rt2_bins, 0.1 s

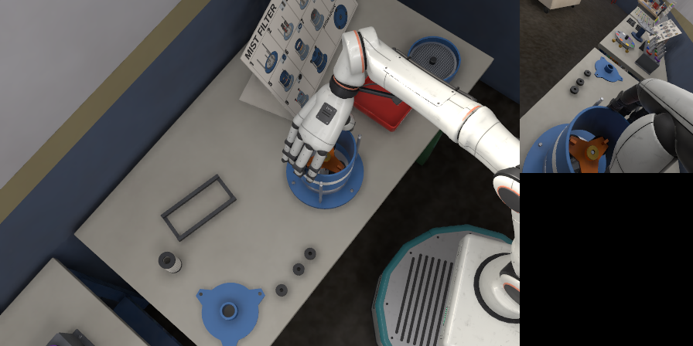R 569 -169 1037, 0 0 -100, 37 93 0, 136, tips 26 -15 175, 31 146 177, 4 144 179, -19 136 175, -39 152 143. Camera 474 298 2308, 18 -27 -95, -95 -29 -9

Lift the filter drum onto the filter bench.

0 128 128 130 128 128 128 23 128 128 128 128 128 128 128 128 128 128 128 128 128 128 128
